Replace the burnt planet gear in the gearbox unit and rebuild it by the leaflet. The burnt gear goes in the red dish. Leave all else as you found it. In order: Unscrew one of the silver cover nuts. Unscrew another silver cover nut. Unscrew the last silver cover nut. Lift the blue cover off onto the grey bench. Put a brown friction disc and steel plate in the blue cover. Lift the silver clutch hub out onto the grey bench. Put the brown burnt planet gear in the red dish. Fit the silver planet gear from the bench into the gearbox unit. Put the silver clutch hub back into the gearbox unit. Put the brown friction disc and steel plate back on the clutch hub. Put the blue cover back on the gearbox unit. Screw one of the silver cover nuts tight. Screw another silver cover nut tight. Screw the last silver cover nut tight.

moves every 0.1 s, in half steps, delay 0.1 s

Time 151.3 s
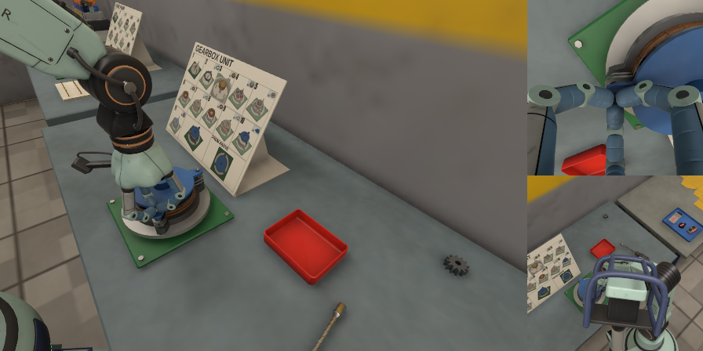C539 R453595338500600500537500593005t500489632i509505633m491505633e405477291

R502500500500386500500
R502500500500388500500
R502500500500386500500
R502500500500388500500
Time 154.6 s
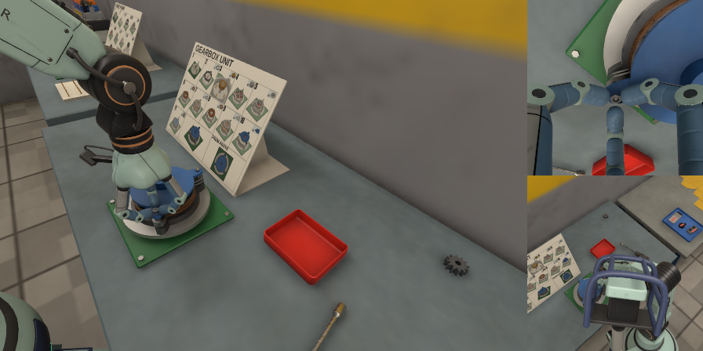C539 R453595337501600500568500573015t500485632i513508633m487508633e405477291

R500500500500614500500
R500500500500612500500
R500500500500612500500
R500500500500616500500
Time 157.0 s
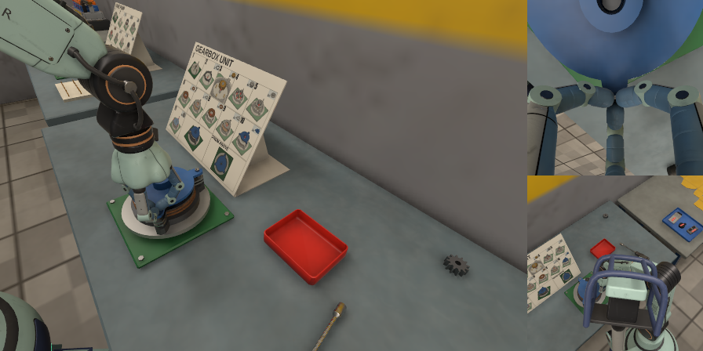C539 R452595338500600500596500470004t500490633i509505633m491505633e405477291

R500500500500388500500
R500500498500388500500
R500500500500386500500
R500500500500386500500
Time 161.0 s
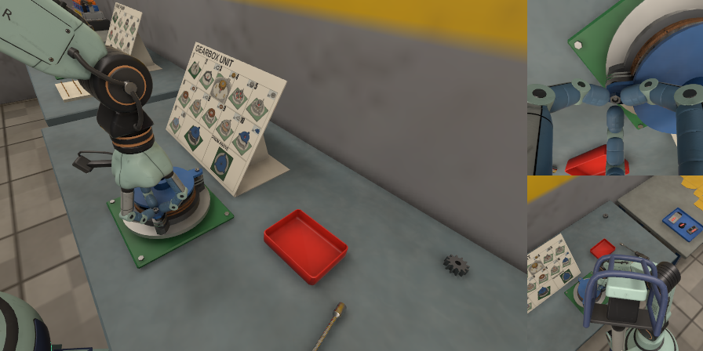C539 R453595337500600500550500587014t500485633i513507633m487508633e405478291

R500500500500614500500
R500500500500612500500
R500500500500614500500
R500500500500614500500
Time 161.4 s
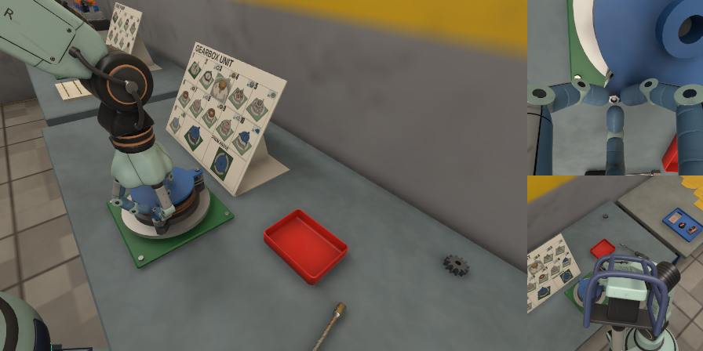C539 R453595338500600499598500518014t500485633i513507633m487508633e405478291

R500500498500612500500
R500500498500614500500
R500500500500614498500
R500500500500616498500
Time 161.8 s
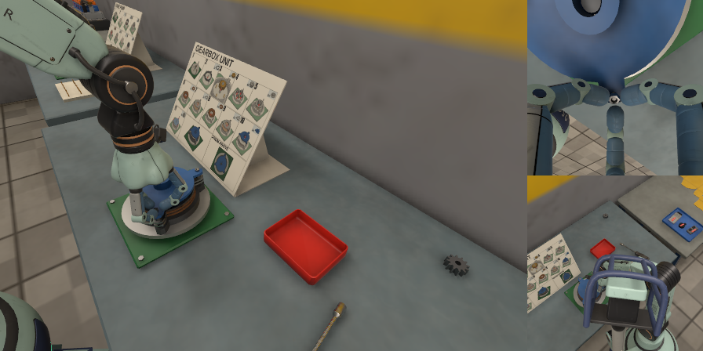C539 R453595338500600499578500437014t500485633i513507633m487508633e405478291

R498500500500612500500
R500500500500608500500
R500500500500566500500
R500500500500524500500
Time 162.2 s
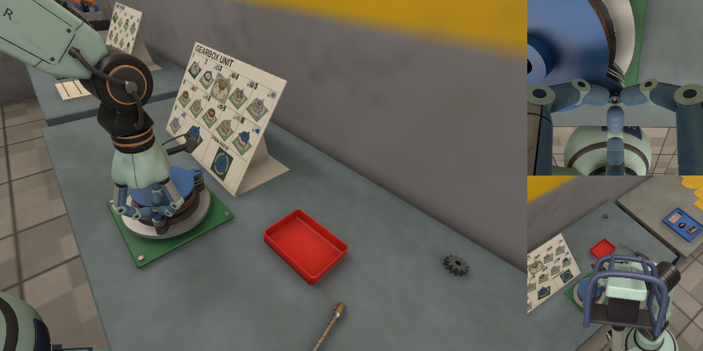C539 R453595338500600499510499401014t500485633i513507633m487508633e405478291

hold
hold
Rt500505500i495497500m504497500
hold
Rt500505500m505497500
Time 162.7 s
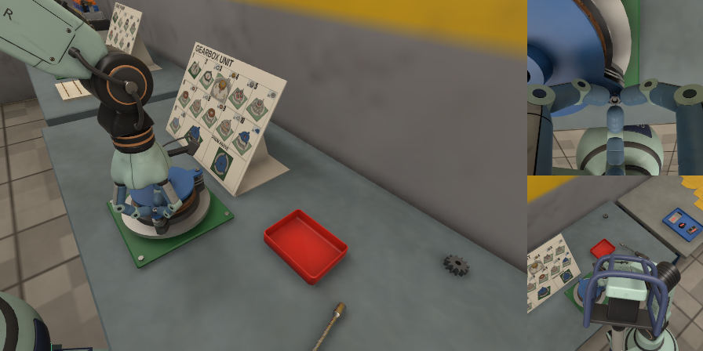C539 R453595338500600499506499400013t500486633i512507633m488507633e405478291

Rt500505500i495497499m505497499
Rt500500499i499499499m502499499
Rt500502498i496498497m504498496
R500502500500492500500t500503497i495497496m505497496
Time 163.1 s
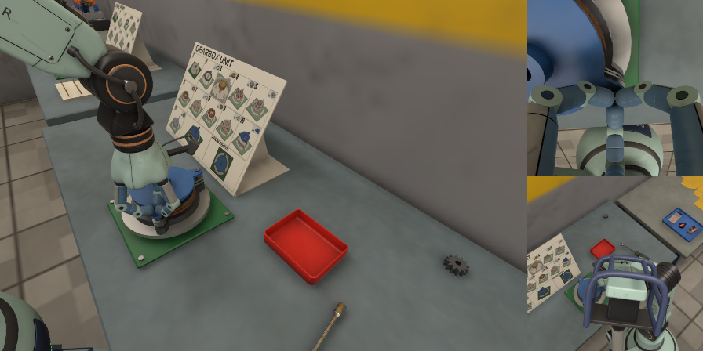C539 R453595338500600499506499400005t500490633i509505633m491505634e405477291

R500500500500452500500
R500500500500408500500t500502498i496498497m504498497
R500500500500388500500
R500500500500384500500t500503498
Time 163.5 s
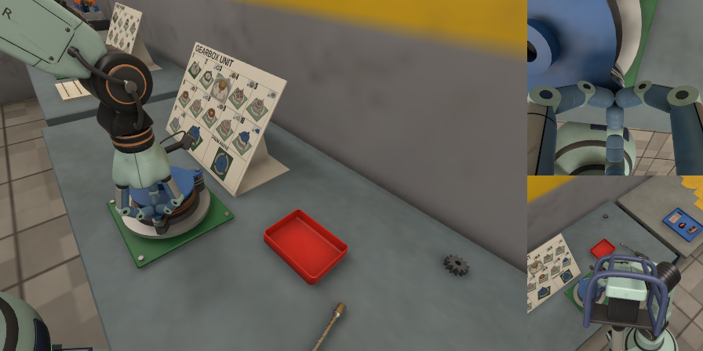C539 R452595338500600499540499408005t500490632i509505633m491505633e405477291

R500498500500384500500i495498496m505497496
R500498500500386500500
R500498500500386502500
R500498498500384502500
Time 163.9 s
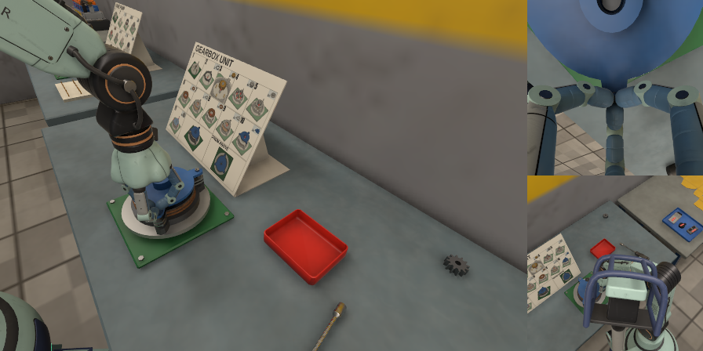C539 R453595338501600499596499471005t500489632i509505633m491505633e405477291

R500500500500386500500
R500500500500384500500
R500500500500384500500
R500500500500384500500
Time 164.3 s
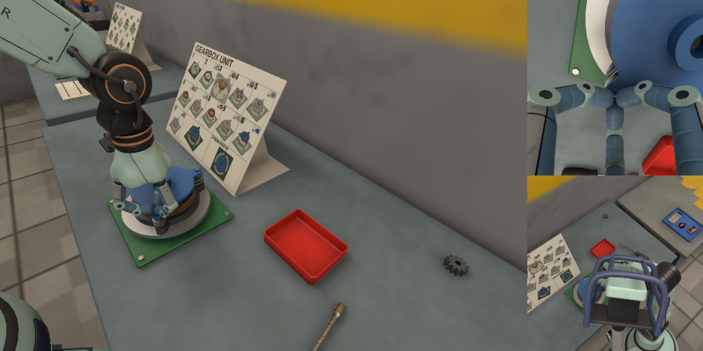C539 R453595338500600500584500555005t500489632i509505633m491505633e405477291

R500500500500382500500
R502500500500384500500
R502500500500384500500
R502500502500386500500
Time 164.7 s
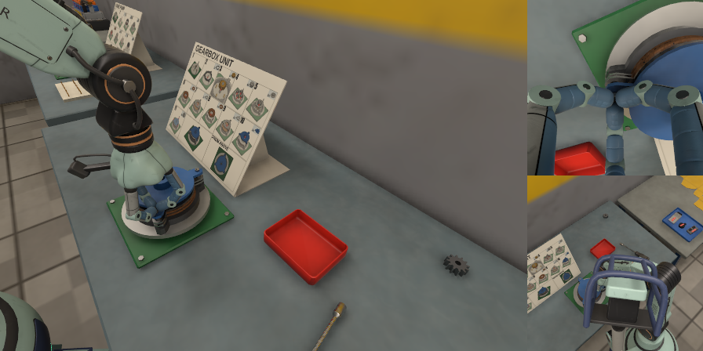C539 R453595338500600500511500599005t500490632i509505633m491505633e404477291

R502500502500384500500
R502500500500386500500
R502498500500384500500
R502498500500384500500
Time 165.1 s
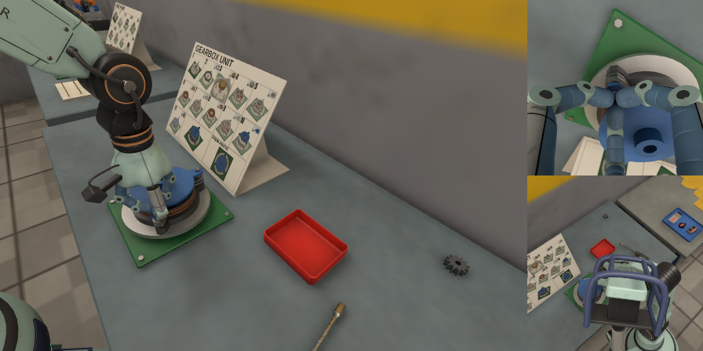C539 R453595338500600501432500573005t500490632i509505633m491505633e405477291

R500500500500384500500
R500500500500384500500
R500500500500382500500
R502500502500396500500
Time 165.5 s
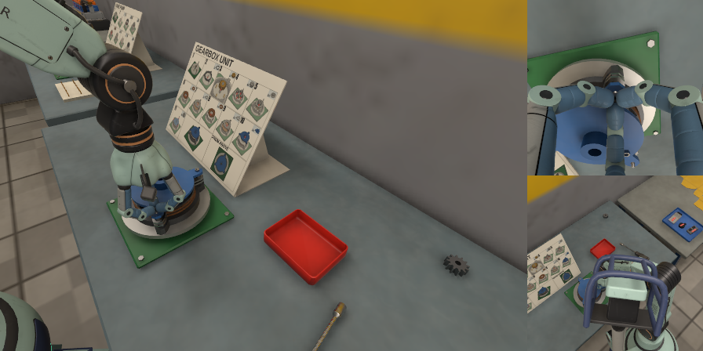C539 R453595338499600500400499495005t500490632i509505633m491505633e405477291

R502492502500458500500
R503484506500526500500
R504486511500572500500t500503497i494497496m504497497
R503492516500590500500i495497497
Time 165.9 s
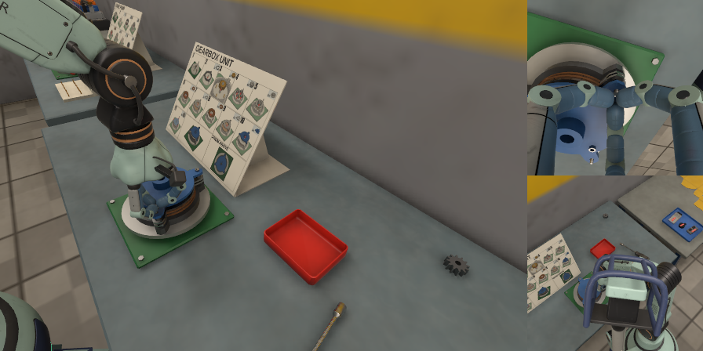C539 R453593339499600500407499463005t500490632i509505633m491505633e404477290

R503496518500598500500i494497496
R504498520500600500500
R506500519500600500500
R506504519500600500500
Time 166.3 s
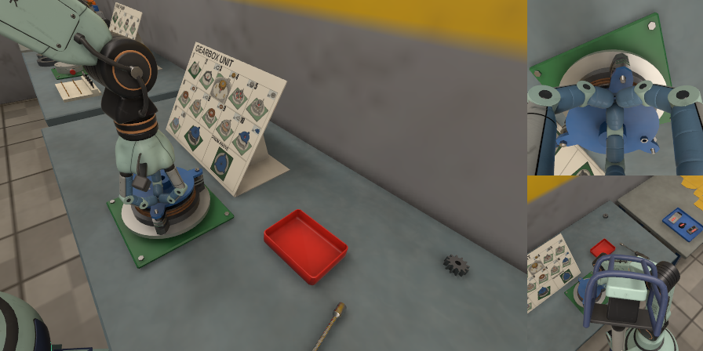C539 R454592342499600500405499532005t500490632i509505633m491505633e405478292

R503508518500598500500
R503510518500592500500
R502514510500558500500
R500518502500522500500
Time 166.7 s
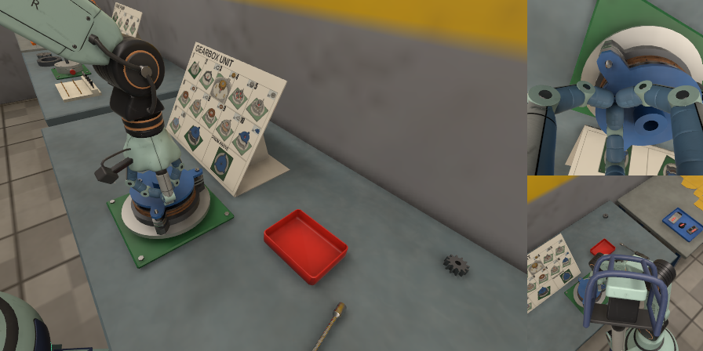C539 R455593346500600500451500587005t500490632i509505633m491505633e408479295

Rt500503498i496498497m503498498
Ri496498498
hold
hold
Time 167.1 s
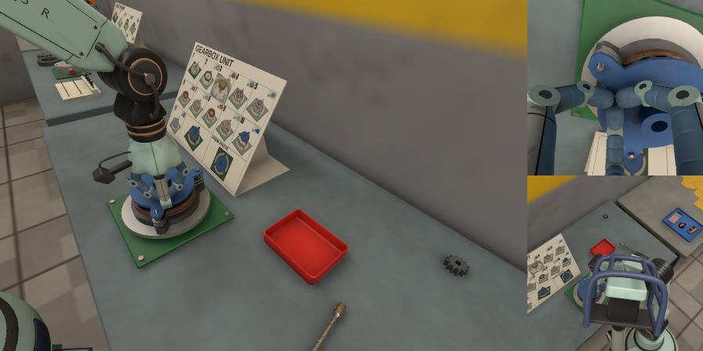C539 R455596346500600500460500592005t500490632i509505633m491505633e409479296

R502500500500502500500t500501499i498499499m501499499
Rt500500499i500500499m501500500
Rt500498500i502501500m498501500
Rt500495500i504502500m496502500
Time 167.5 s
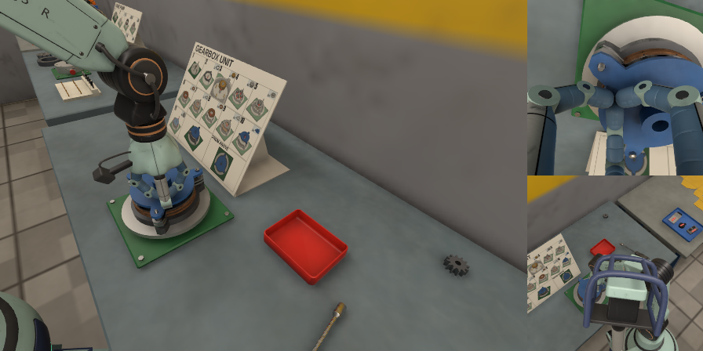C539 R455595346500600500461500592005t500489632i509505633m491505633e409479296

Rt500493501i507504500m493504500
hold
hold
hold
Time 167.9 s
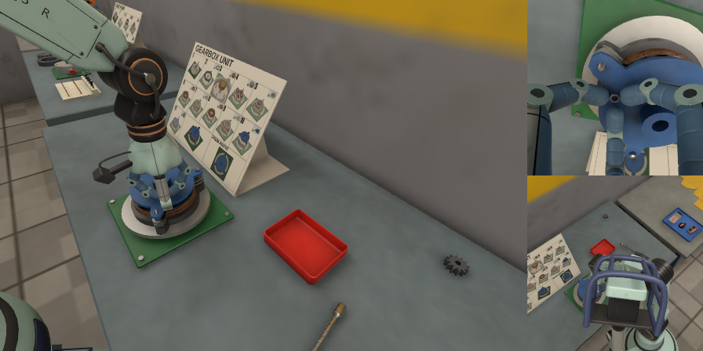C539 R455595346500600500460500592017t500483632i514508633m486508633e409479296

R500492500500512500500
R500478500500532500500
R500468500500560500500
R503466504500586500500
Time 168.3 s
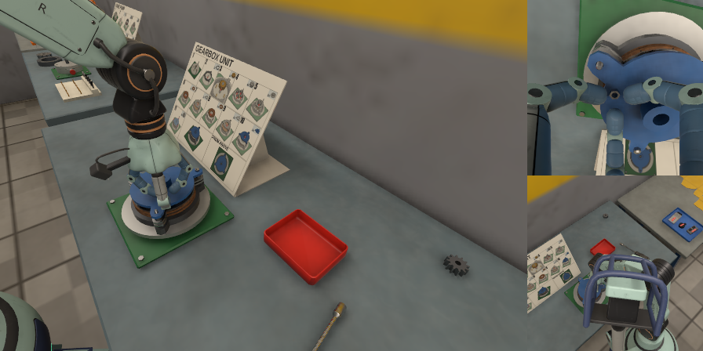C539 R455593346500600500471500596020t500482632i516509633m484509633e408479295

R504470511500602500500
R506478521500608500500
R510486529500608500500
R512490530500606500500
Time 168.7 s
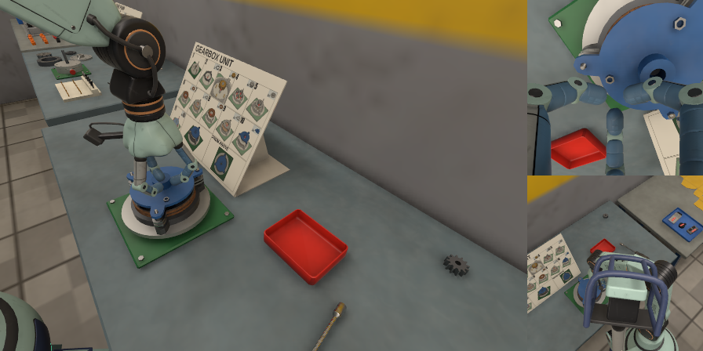C539 R456587348500600500542500591020t500482632i516509633m484509633e407478293

R512492532500608500500
R513494534500610500500
R515498534500608500500
R517502533500608500500
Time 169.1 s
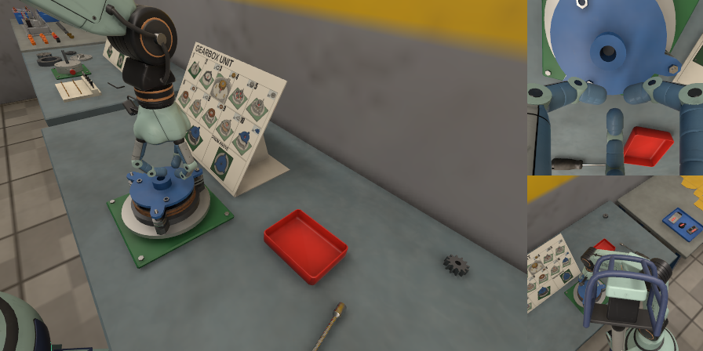C539 R459585355500600499594500533020t500482632i516509633m484509633e410480298

R516506531500608500500
R514508532502608498500
R515508534502610498500
R512510532500610500500
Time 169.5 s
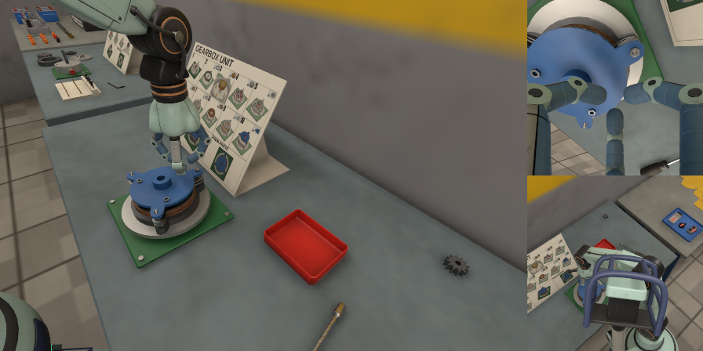C539 R462586362500600499589499455020t500482632i516509633m484509633e415482303

R512512528500608500500
R511516526502606498500
R510522520502608498500
R507528515500608500500
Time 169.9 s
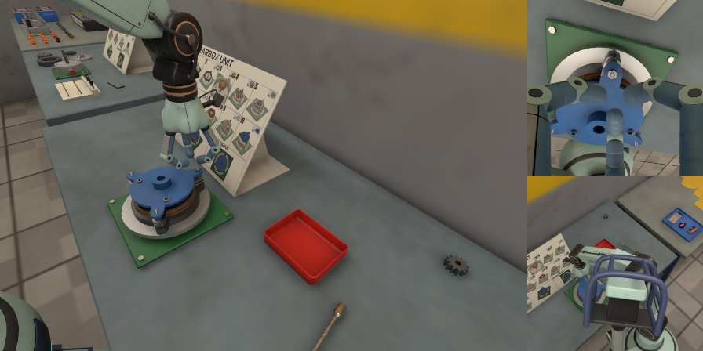C539 R465589369500600499529499404020t500482632i516509633m484509633e418485309

R505530507500586500500
R502528502500550500500
R500520500500522500500
R498510500
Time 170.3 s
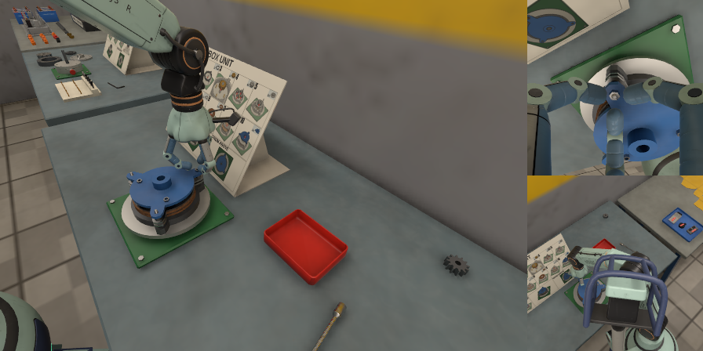C539 R466595371499600499468499405020t500482632i516509633m484509633e421487312

hold
hold
hold
Rt500505500i496498500m505497500
R502500500500498500500
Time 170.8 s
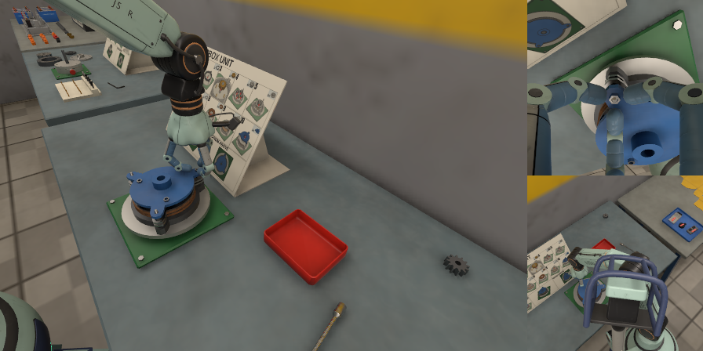C539 R466596371499600499465499406020t500482632i516509633m484509633e422487313

R502500500500496500500t500505500i496498500
R500500500500494500500t500504500i495498500m505497500
R500500500500486500500t500504500i496498500m505497500
R500500500500470500500t500504500i496497500m505497500
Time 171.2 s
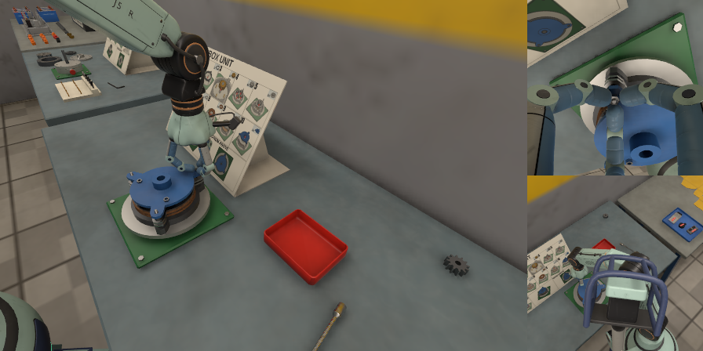C539 R466596371499600499468499405010t500488632i512507633m489506633e422487313

R500500500500436500500t500502500i496497500m501500499
R502502498500404500500t500499500i496497500
R502502498500388500500t500503498i496498497m506497496
R500502498500384500500t500510493i489494490m513493490
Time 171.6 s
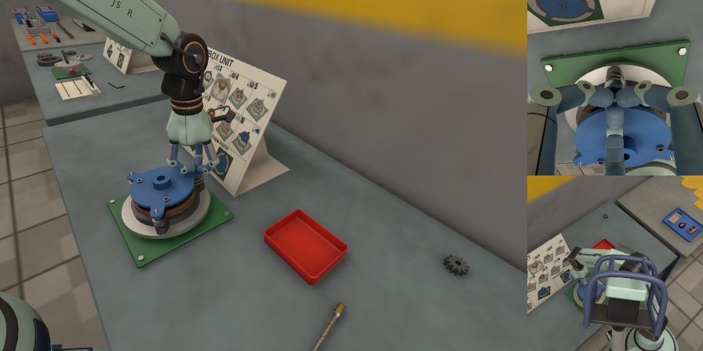C539 R466596371500600499513499401005t500489634i508505634m490505633e421487312

R500502500500386502500t500516488i484491483m519489484
R500502500500382502500t500516488i481490482m519488483
R500502500500382500500i481491482m518487483
R500500500500384500500
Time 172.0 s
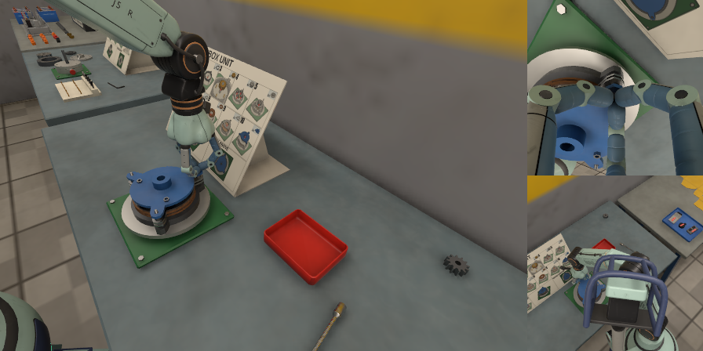C539 R466596371500600499584500446004t500489633i509504633m492506633e422487312

R500500500500384500500
R500502500500384500500
R500502498500384500500i480491481m517486483
R500502498500384500500
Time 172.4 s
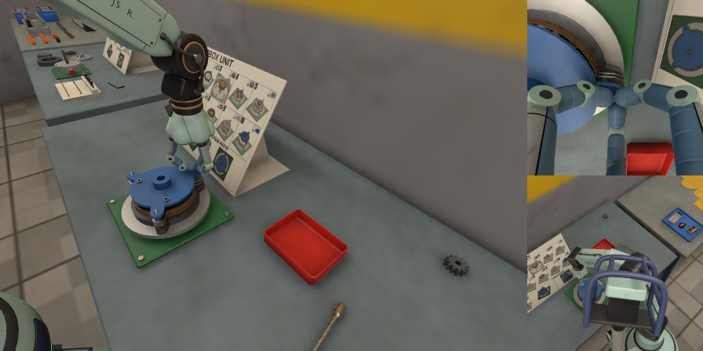C539 R466596371501600500596499529004t500489633i509504633m492506633e421487312

R500502498500386500500
R499502496500384502500
R501502496498384500500
R502500498498384500500
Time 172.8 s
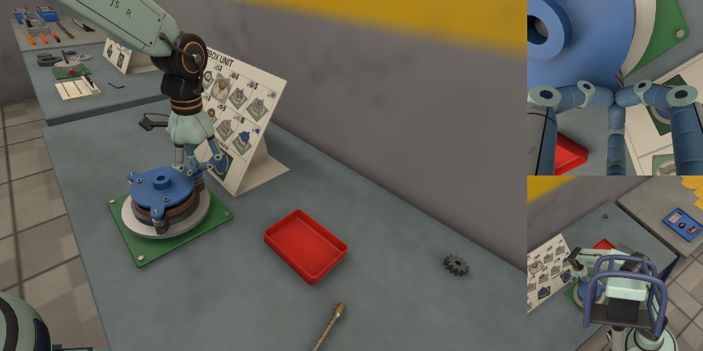C539 R466596371500600501540499592004t500490633i509504633m492507633e421487312

R502502498500382500500t500515488m516484484
R502502498500382500500
R502502498500386500500
R502502498500384500500
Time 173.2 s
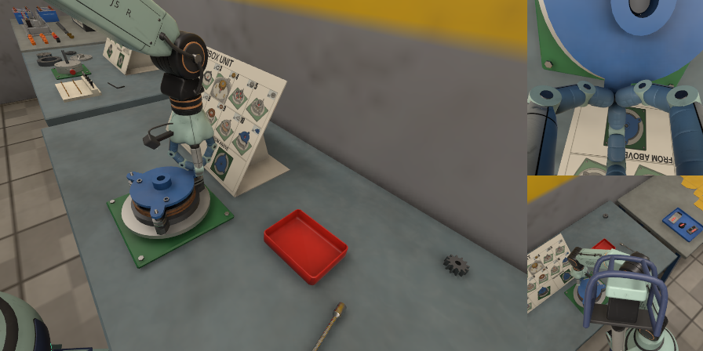C539 R466596371500600501455500589004t500490633i509504633m492507633e421487312

R502502498500384500500
R502500500500386500500
R502500500500386500500
R504502499500382500500i479491480
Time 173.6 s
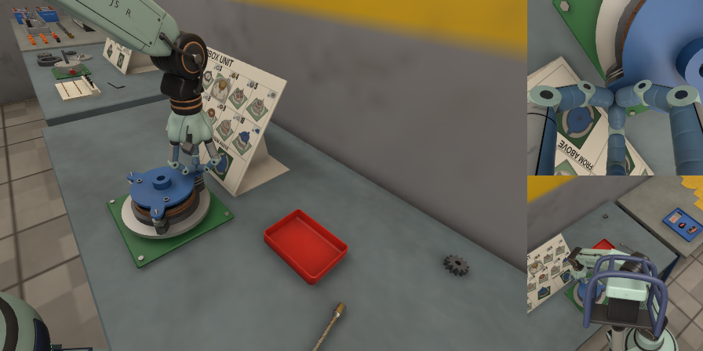C539 R466596371500600501406499534004t500490633i509504633m492506633e421487312

R502502500500384500500
R502502500500392498500m515483484
R502502500500432498500
R502502502500474500500
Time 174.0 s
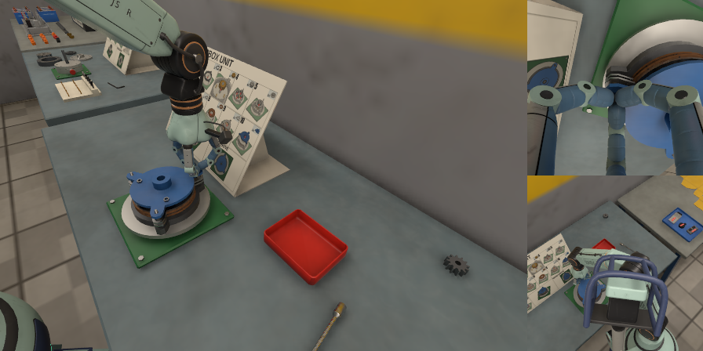C539 R466596371499600500413499451004t500490633i509504633m492506633e421487312

hold
hold
R500500500500500500500
hold
hold
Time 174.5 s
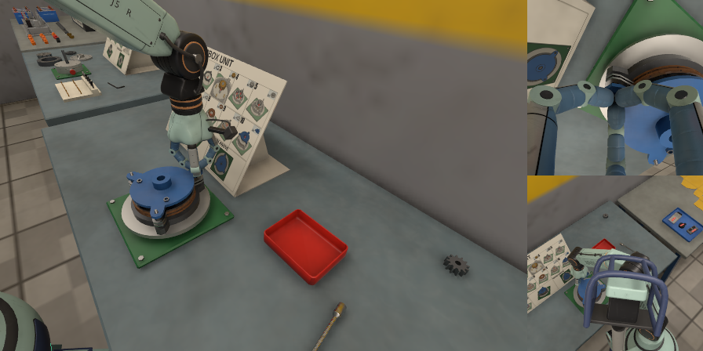C539 R466596371499600500425499433004t500490633i509504633m492506633e421487312

hold
R502502502500502500500t500513489i482492483m513485486
R502502502500506500500t500506496i491497494m506493495
R500502500500510498500t500499500i501500500m499500500
R500502500500520498500t500497500i502501500m498501500
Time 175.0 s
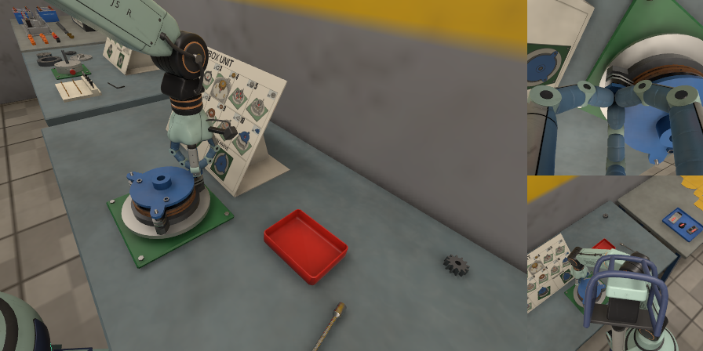C539 R466596371499600500424499435004t500490633i509504633m492506633e421487312

R500502500500556500500t500495500i505503500m496503500
R502502500500594500500t500495500m494503500
R502500500500612500500t500497500i503503500m496502500
R500500502500614500500t500499499m498500499
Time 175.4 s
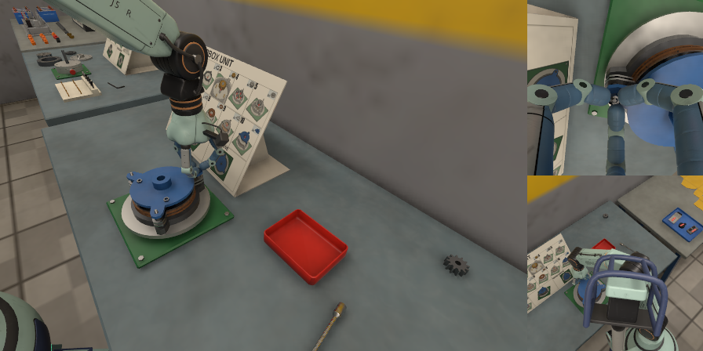C539 R466596371500600500405500470012t500485633i512506633m489508633e421487312

R500500502500614500500
R500500500500612500500t500501500
R500498500500614500500
R498498500500614500500
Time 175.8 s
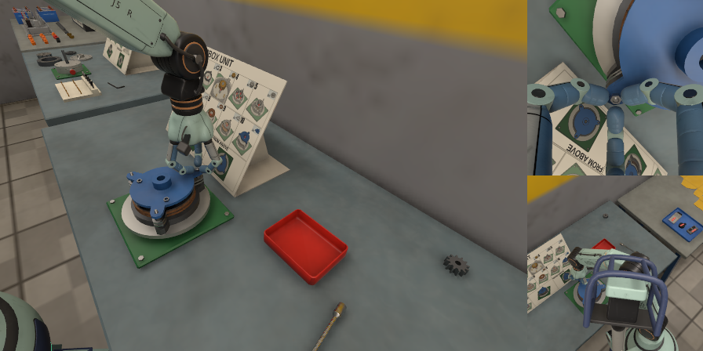C539 R466596371500600500415500553015t500484633i513508633m487508632e421487312

R500500500500616500500
R500502500500616500500
R500502500500616500500
R500500500500616500500
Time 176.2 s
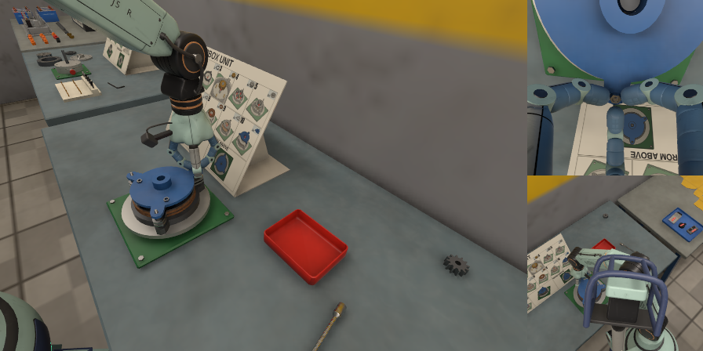C539 R466596371500600500484500599014t500485633i513508633m487508632e421487312

R500500500500616500500
R502500500500616500500
R502500500500614500500
R500500500502614500500
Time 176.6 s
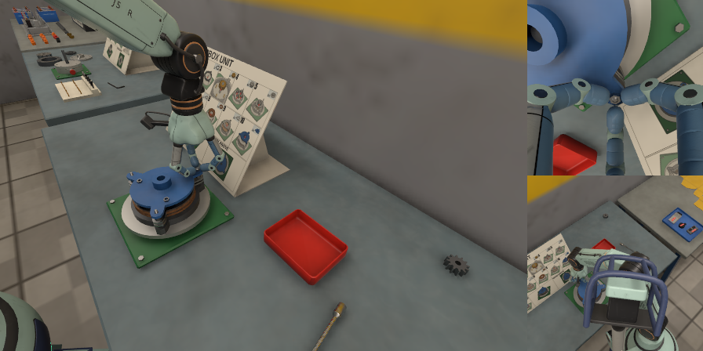C539 R466596371500600500565500576014t500485633i513508633m487508632e422487313

R500500500502612500500
R500498500500612500500
R500498500500614500500
R500500500500614500500
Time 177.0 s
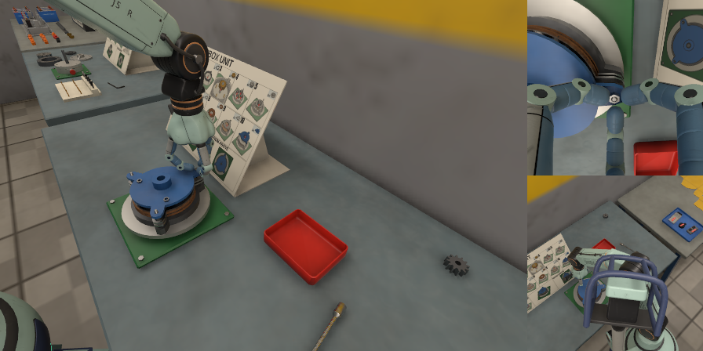C539 R466596371500600500600500500014t500485633i513508633m487508632e421487312

R500500498500614500500
R500500500500614500500
R500500500500614500500
R500500500500608500500
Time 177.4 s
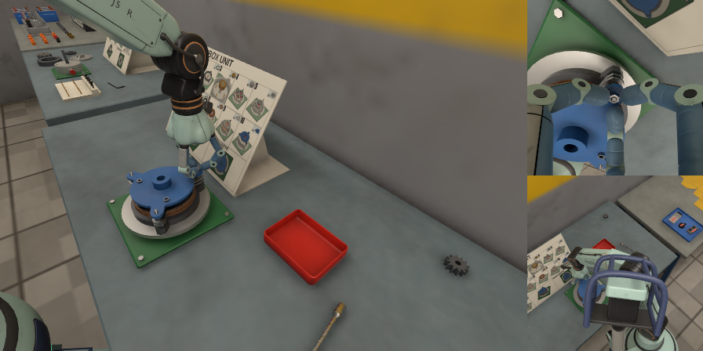C539 R466596371500600500566500425014t500485633i513508633m487508632e421487312

R500500500500568500500
R500500500500524500500
hold
hold
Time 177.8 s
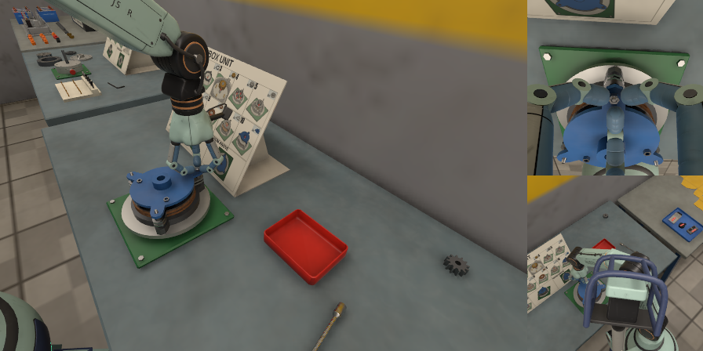C539 R466596371500600500519500402014t500485633i513508633m487508632e421487312

Rt500505499i495497499m504497500
R498502500500494500500
R498502500500484500500t500505500
R498500500500468500500t500504500i496497500m504498500
R498500500500436500500t500499500i498499500m504498500
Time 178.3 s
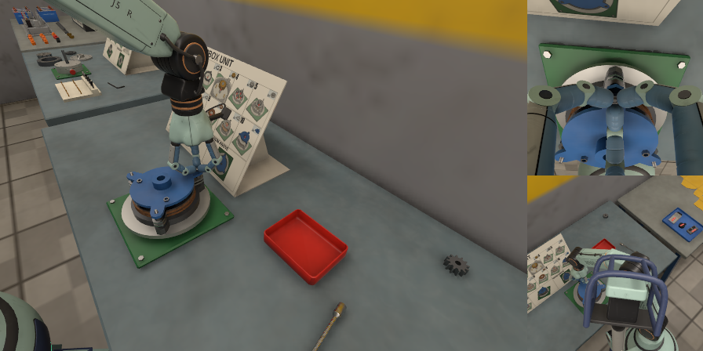C539 R466596371500600500525500403006t500489632i509505632m490505632e421487312

R500500500500406500500t500501499i498499499m502499499
R500502500500390500500t500503497i495497496m504498496
R500502500500388500500t500505496i493496494m506497494
R500500500500386500500m507496494
